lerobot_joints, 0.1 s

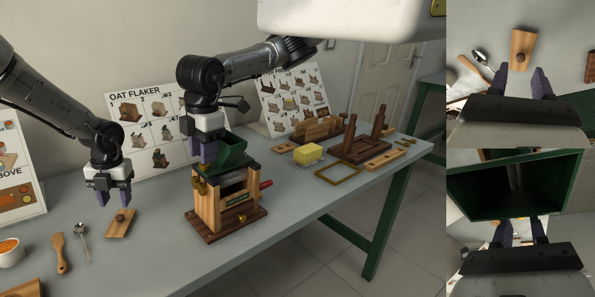R joints 55 0 -100 102 -126 88 12, 284 115 1064, 0 0 -100, -100 -6 0, 33. L joints 70 43 -128 93 -116 41 -149, 411 298 936, 0 0 -100, -59 -81 0, 44. Torso joints 702. Base. Camera -189 381 1349, 74 -50 -45, -56 -83 -1
{"right_j1.pos": 55.3, "right_j2.pos": 0.4, "right_j3.pos": -99.9, "right_j4.pos": 102.0, "right_j5.pos": -126.1, "right_j6.pos": 88.5, "right_j7.pos": 12.0, "right_grip.pos": 36, "left_j1.pos": 69.9, "left_j2.pos": 43.4, "left_j3.pos": -128.2, "left_j4.pos": 92.8, "left_j5.pos": -116.0, "left_j6.pos": 41.4, "left_j7.pos": -149.3, "left_grip.pos": 47, "t1.pos": 702.1, "forward.pos": 0.0, "left.pos": 0.0, "turn_left.pos": 0.0}

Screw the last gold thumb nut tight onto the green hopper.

{"right_j1.pos": 58.0, "right_j2.pos": 0.2, "right_j3.pos": -97.8, "right_j4.pos": 105.3, "right_j5.pos": -123.0, "right_j6.pos": 91.4, "right_j7.pos": 12.0, "right_grip.pos": 41, "left_j1.pos": 69.9, "left_j2.pos": 43.4, "left_j3.pos": -128.2, "left_j4.pos": 92.8, "left_j5.pos": -116.0, "left_j6.pos": 41.4, "left_j7.pos": -149.3, "left_grip.pos": 47, "t1.pos": 702.1, "forward.pos": 0.0, "left.pos": 0.0, "turn_left.pos": 0.0}
